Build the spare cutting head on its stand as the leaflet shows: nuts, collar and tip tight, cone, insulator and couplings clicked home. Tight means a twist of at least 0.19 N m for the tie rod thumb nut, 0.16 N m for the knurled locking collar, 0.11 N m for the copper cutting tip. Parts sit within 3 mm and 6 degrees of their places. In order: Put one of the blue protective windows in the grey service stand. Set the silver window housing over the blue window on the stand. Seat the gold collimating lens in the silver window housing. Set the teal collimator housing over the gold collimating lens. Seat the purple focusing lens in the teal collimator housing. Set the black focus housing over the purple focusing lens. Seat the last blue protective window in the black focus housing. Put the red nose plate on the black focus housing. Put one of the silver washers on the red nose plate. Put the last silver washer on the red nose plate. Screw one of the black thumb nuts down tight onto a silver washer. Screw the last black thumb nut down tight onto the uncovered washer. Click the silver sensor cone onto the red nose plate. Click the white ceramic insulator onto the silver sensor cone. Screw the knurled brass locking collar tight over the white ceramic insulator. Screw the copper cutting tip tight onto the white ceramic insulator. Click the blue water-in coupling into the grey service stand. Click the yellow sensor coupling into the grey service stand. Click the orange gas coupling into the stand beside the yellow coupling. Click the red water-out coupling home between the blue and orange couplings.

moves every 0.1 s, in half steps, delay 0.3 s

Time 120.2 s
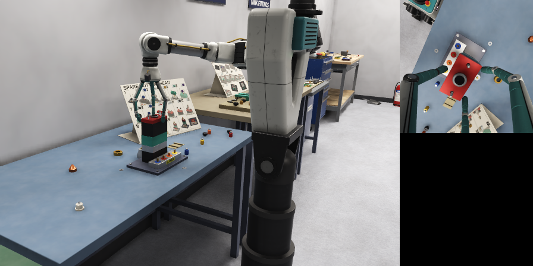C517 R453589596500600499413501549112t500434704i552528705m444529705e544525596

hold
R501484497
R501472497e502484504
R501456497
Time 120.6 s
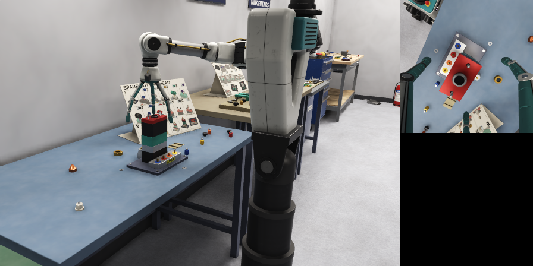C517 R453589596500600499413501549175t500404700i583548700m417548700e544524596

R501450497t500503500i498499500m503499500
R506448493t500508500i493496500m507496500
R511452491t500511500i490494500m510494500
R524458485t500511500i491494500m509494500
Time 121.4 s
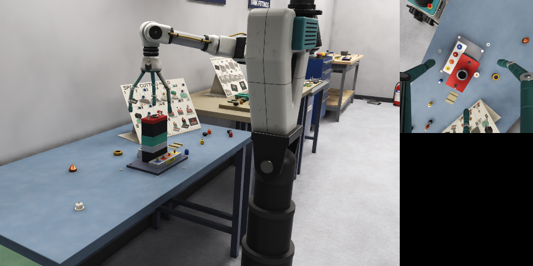C517 R454578595500600499413501549156t500415700i573542700m427542700e545520597

R568510461t500510500i491495500m509495500
R563526464t500510500i491495500m509495500
R556540469t500510500i491494500m509495500
R551556471t500511500i490494500m510494500
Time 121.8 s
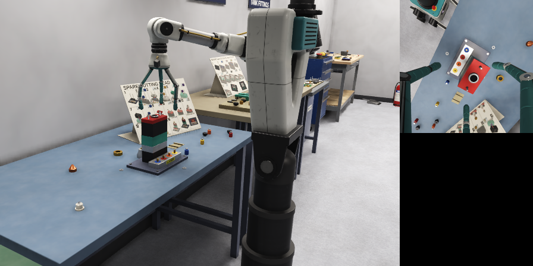C517 R463575591500600500413500549130t500429700i562536700m438536700e553519599

R545566474t500511500i490494500m510494500
R540574476t500511500i490495500m510494500e546514500
R535576480t500511500i490494500m510494500
R531578482t500512490i490494492m510494491
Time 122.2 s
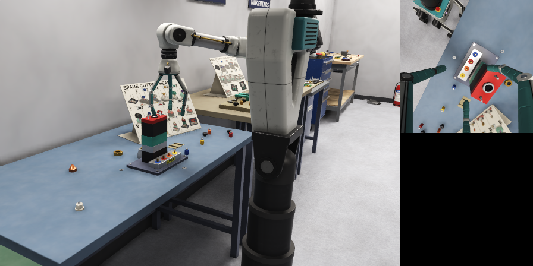C517 R473581586500600500413500549103t500442700i551529700m449529700e562521600

R528582483t500512479i490494482m510494481
R525582487t500512469i490494471m510494470
R523582488501498502500t500511478i491495476m509495477
R523584488t500511489i491495486m509495487
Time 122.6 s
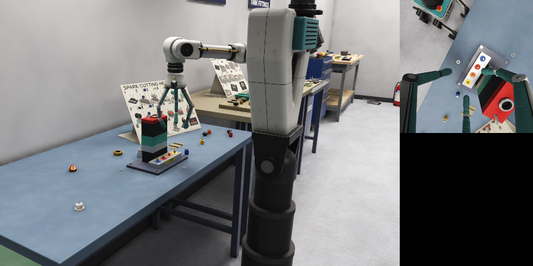C517 R479594583501600500413501549073t500458698i537521698m463521698e568524600

R523584488t500510498i491495496m509495497
R520580491t500504498i499499498m501499498
R518576492t500508497i494497497m506497497
R516570493t500501500i499500500m501500500
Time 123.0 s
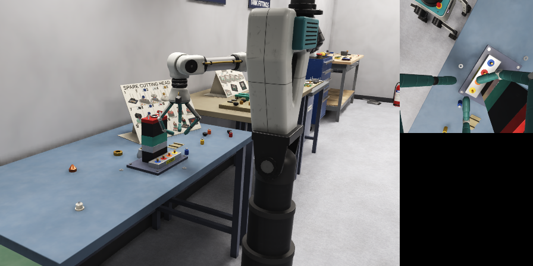C517 R482608581500600500413500549041t500473668i524514668m476514668e572528599

R515564494t500504499i493496498m507496498
R513556494t500498502i500500502m500500502
R509546496t500502499i498499499m502498499
R508538494t500498502i501501502m498501502
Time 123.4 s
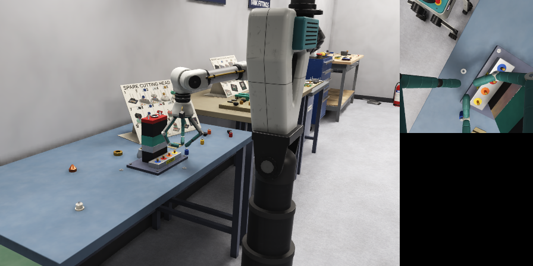C517 R485621580500600500413500548026t500482666i518510666m483510666e574532597

R505528496t500499501
R505518496m499501501
hold
R501502497
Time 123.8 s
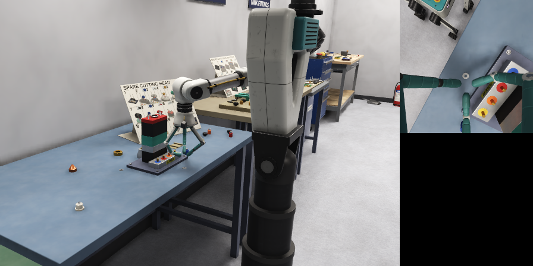C517 R487629580500600500413500548023t500482666i516509666m484509666e575535596

hold
hold
hold
hold
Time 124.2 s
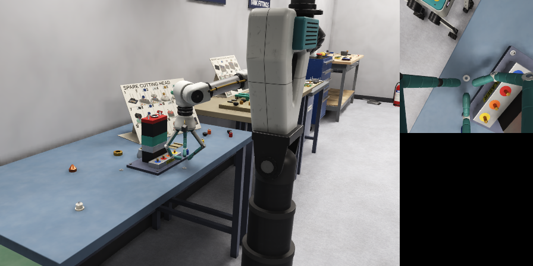C517 R488632579500600500413500548026t500481668i516510668m483510668e575536596

R501514497e498498501
R501530497
R501542497
R501546497
R502542495
R500532496
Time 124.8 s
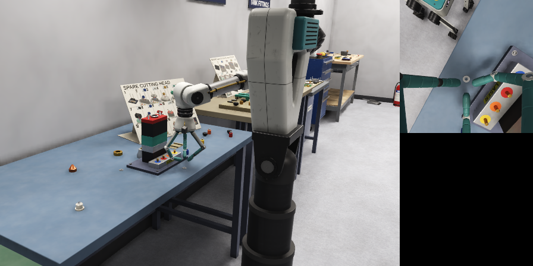C517 R487634579500600500413500548026t500481668i516510668m483510668e574536596

R501520497
hold
hold
hold
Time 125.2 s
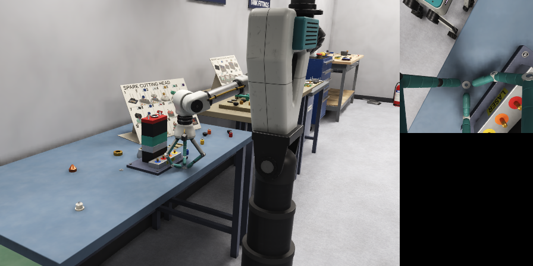C517 R488641579500600500412500548026t500481668i516510668m483510668e573539595

Rt500504501i496497500m504497500
hold
R499498498t500504501i496497500m504498500
Rt500504501i495497500m505498500
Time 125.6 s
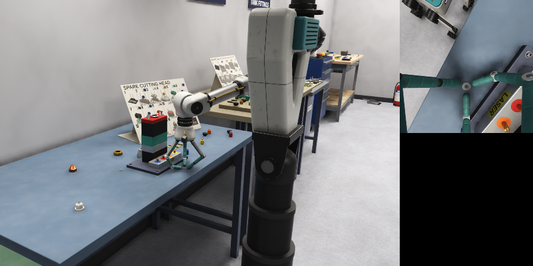C517 R488642579500600500413500548025t500481667i516510668m483510668e573540595

Rt500504501m504498500
Rt500504501i495498500m504497500
R501500497t500500499i498499499m502499499
R501500497t500502498i496498497m505497497
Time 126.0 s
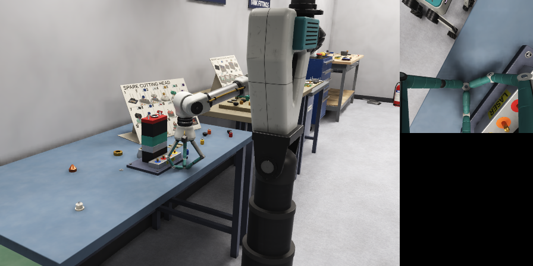C517 R488642579500600500413500548012t500487667i511506668m489507668e573540595

Rt500504497i494497496m507496496
Ri493497496m507497496
Rt500505498i493496496m508496496
Rt500505497i492496495m508496495
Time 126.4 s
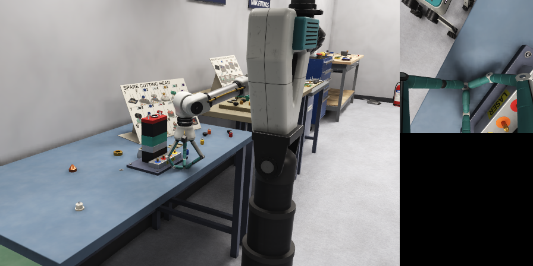C517 R487642579500600500413500548011t500488667i510505668m489506668e573540595

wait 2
R501482497
R499462498502498499500
R494434496502492499500
R489412496500486500500
R482392493500480500500
R475378493500476500500
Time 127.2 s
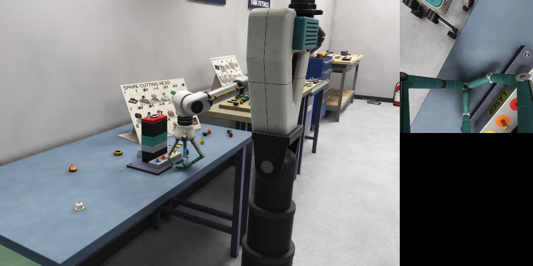C517 R487639579500600500412500548011t500488666i510505667m489506667e573538595

R469372494500474500500
R464370494499474498500
R459370496499474498500e464458512
R451372498499472498500e455458511
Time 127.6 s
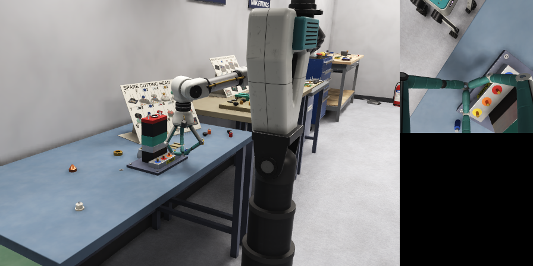C517 R485625579499600500408499540011t500488666i510505667m489506667e573534597

R441378504502472499500
R430388509502472499500
R418402518500474500500
R409416522499476498500
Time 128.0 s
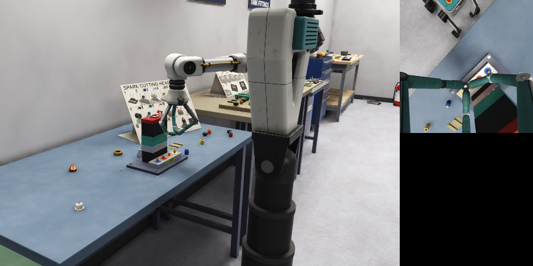C517 R478604579500600500403500526011t500488666i510505667m489506667e568528599

R410438524499478498500
R416456524502480499500
R430478520503484501500
R448494516503488501500
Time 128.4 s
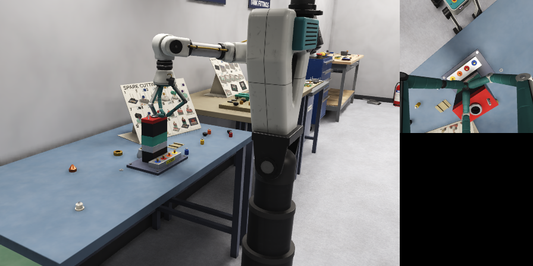C517 R466588581500600500401500511011t500488666i510505667m489506667e556523599

R467502510501492502500
hold
hold
hold
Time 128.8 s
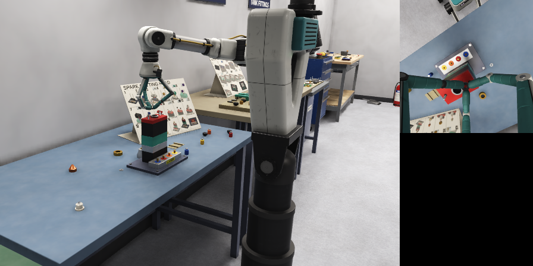C517 R454583585501600500400501501011t500488666i510505667m489506667e544522597

hold
R500500496
R498504496
R498508495
R498510495
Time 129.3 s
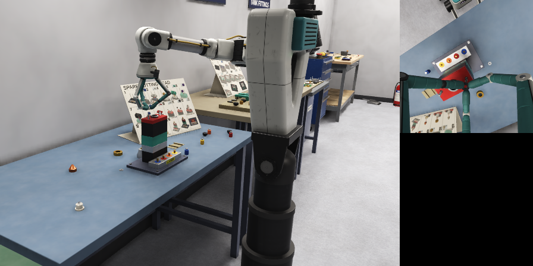C517 R452584586500600500400500499011t500488666i510505667m489506667e542522596

R500512496
R501512497
R501512497
R501512497
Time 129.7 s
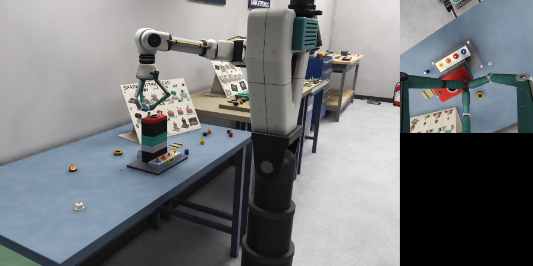C517 R451585586500600500400500499011t500488666i510505667m489506667e542523596

R501512497
R501514497t500505498i493495496m509496495
R501514497
R501514497
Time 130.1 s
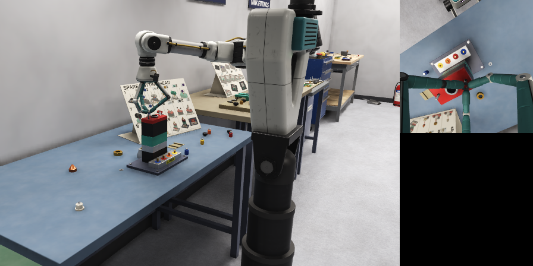C517 R451588586500600500400500499011t500488666i510505667m489506667e542524596

R500512496
R500512496
R500512496e500500500
R501512497
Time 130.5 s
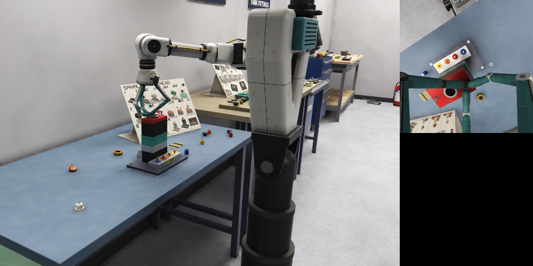C517 R451590586500600500400500499011t500488667i510505667m489506667e542525596

R501510497
hold
hold
hold
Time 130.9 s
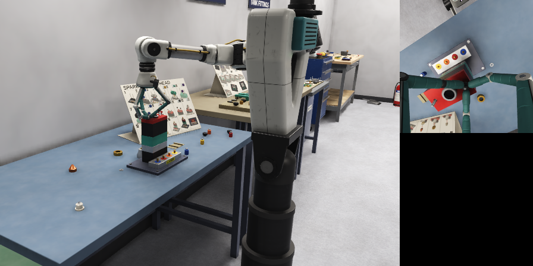C517 R451593586500600500400500499011t500488667i510505667m489506667e542525595

Rt500503498i495498497m505497497
Rt500501500i499499500m501499500
Rt500499500i501500500m499500500
Rt500498500i502501500m499501500
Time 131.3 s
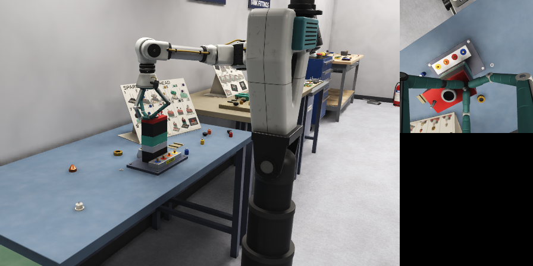C517 R451593586500600500400500499011t500488667i510505667m490506667e543526595

Rt500497500m498501500
Rt500496500i503502500m497502500
Rt500494501i504503500m496503500
Rt500494501
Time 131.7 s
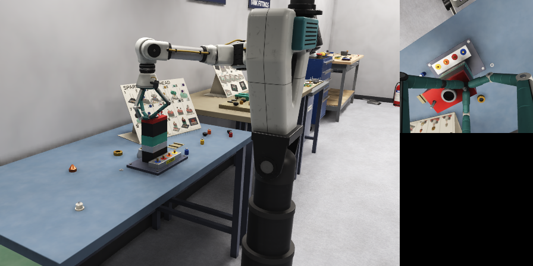C517 R451594586500600500400500499012t500487667i511505668m489506668e543526595

Rt500495501i502502500
Rm499500500
R501490497t500498501
R501470497
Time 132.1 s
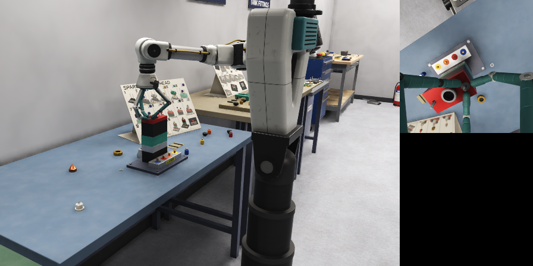C517 R451594586500600500400500499022t500482667i515508668m485509668e543526595

R498454490500502500500i501501500m499501500
R487450475500506500500t500501500
R474466457500510500500t500502500
R460494443500514500500
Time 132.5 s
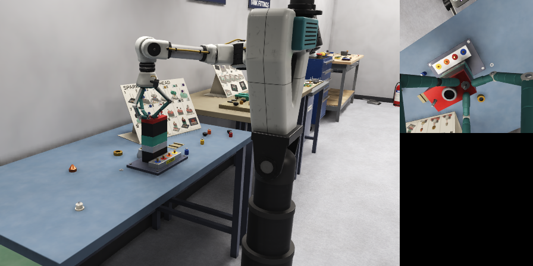C517 R451590586500600500400500499026t500479668i516509668m484509668e542524596

R447528440500518500500
R441566445500520500500
R437596456500522500500
R439616466500524500500e445550459
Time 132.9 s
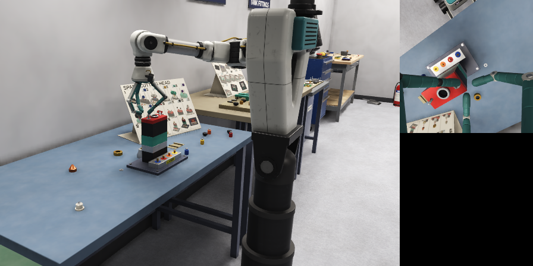C517 R447587580500600500400500505026t500481668i517509668m483510668e538524594

R441622476501526502500
R448626481503526501500
R453622488503526501500
R460614489501522502500
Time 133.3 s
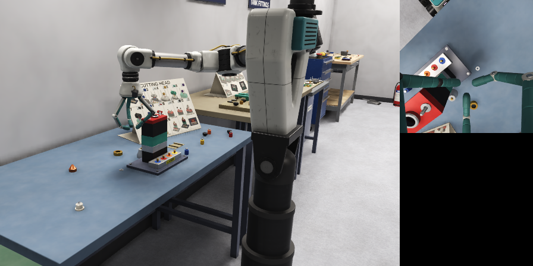C517 R437603573501600500402501517026t500481668i517510668m483510668e528531588

R468598492501518502500
R478578494501516502500
R487556495
R494532496
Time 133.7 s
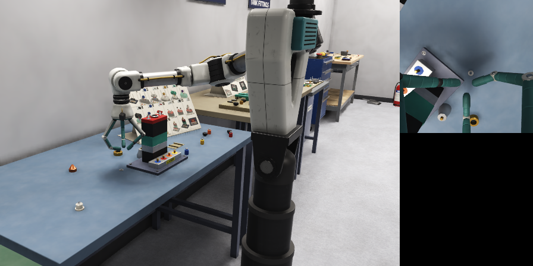C517 R429622571501600500405501531026t500481668i517510668m483510668e520539580

R498514496501504502500
R501502497501502502500
hold
hold
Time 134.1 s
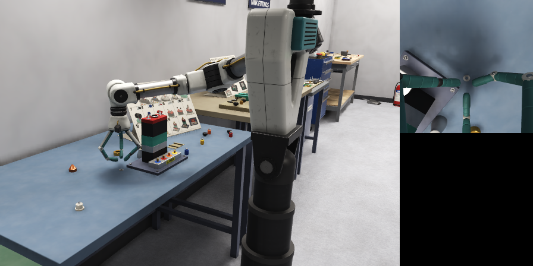C517 R426632571501600500407501536026t500481668i517510668m483510668e517544576

hold
R499514498
R499530498
R499544498e491512484
R501546497
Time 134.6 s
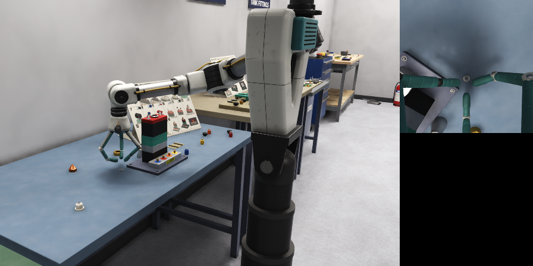C517 R426632571500600500407500537026t500481668i517510668m483510668e517544576

R500540496
R503532497
R501520497
hold
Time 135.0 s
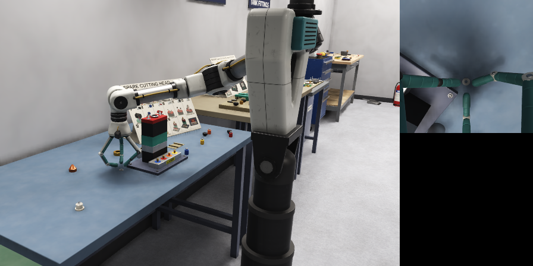C517 R426638571500600500407500537026t500481668i517510668m483510668e516546574

hold
hold
Rt500502501i497499500m502498500
R501500497t500504501i495497500m504497500
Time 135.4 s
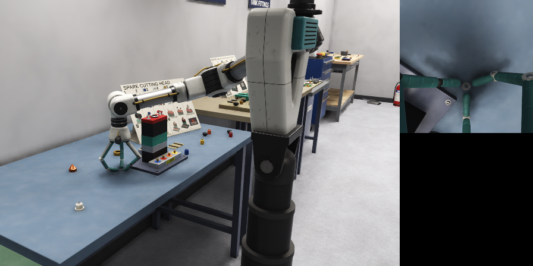C517 R426642571500600500407500537026t500481667i517510668m483510668e516548572

Rm504497500
Rt500504501i496497500m505498500
R501498497t500504501i495497500m505498500
Rt500504501m505498500
Rt500504501i499500500m500499500
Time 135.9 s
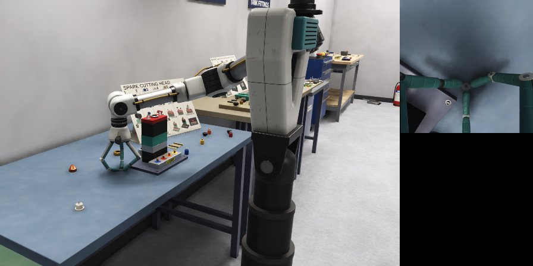C517 R426642571500600500407500537017t500485667i513507668m487507668e516548572

Rt500505500m500500499
Rt500505500i500500499
Rt500501499i496497498m504498498
R501498497t500502497i492495495m508495496
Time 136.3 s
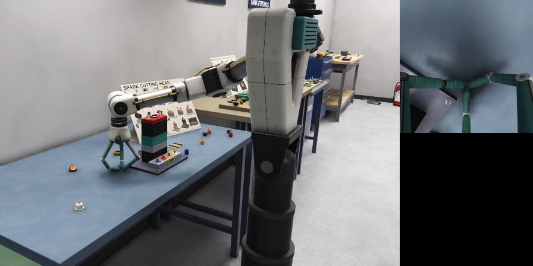C517 R426642571500600500407500537011t500489668i510506669m489506669e516548572

Rt500504496i489493493m511494494
R501498497i489495494
Rm510496495
hold
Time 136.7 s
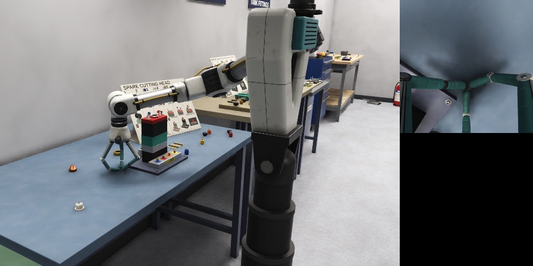C517 R426642571500600500407500537011t500491667i511506668m488506668e516548572

R501500497i489496494
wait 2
R501482497500498500500
R503462497500492500500
R505432498500480500500t500504498i489497494m511497495
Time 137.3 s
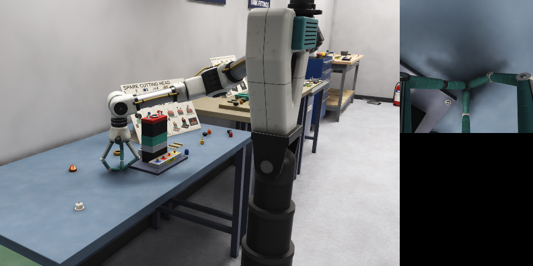C517 R426642571500600500407500537010t500491666i511505668m488506668e516548572

R512412497500468500500t500505497i491495495m509495495
R515400495502460499500t500504499i496497498m504497498
R515396495502456499500t500499503i501500503m499500503
R513422494500466500500t500501503i498499503m502499503
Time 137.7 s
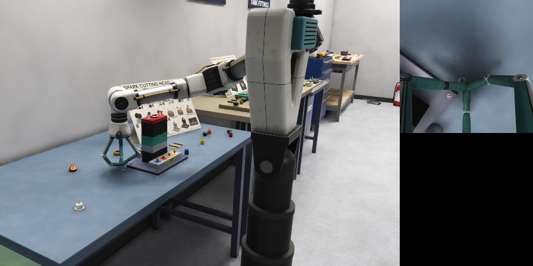C517 R426636571500600500405500531000t500494665i505503664m495504665e517546574

Rt500503502
Rt500501500i499500500m501500500
Rt500503498i496498497m504498497
Rt500503498i496497497m505497497
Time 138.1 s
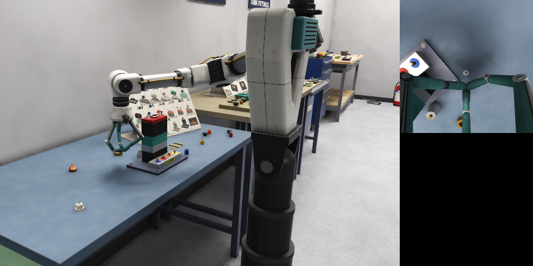C517 R429621570499600501401499510000t500494668i505503668m494503668e520540580

hold
R501508497500504500500t500501499i498499499m502499499
R500524496500510500500t500494499i505503499m495503499
R500540496500516500500t500488500i510506500m490506500
R500550496500520500500t500487500i511506500m489506500
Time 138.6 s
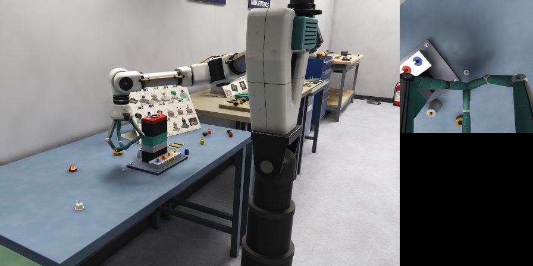C517 R429620570500600500400500508000t500495668i505503667m495503668e520539580

R500548496500522500500
R500542496500518500500t500497500
R503528497500514500500
R503516497
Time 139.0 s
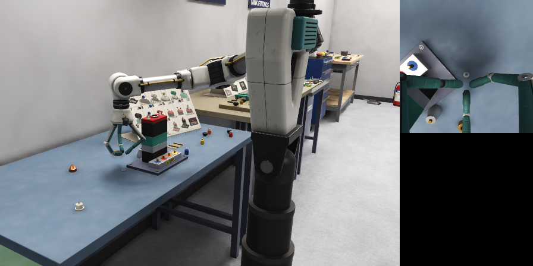C517 R429626570500600500401500515019t500483667i513508667m487508668e520542579

hold
hold
hold
hold
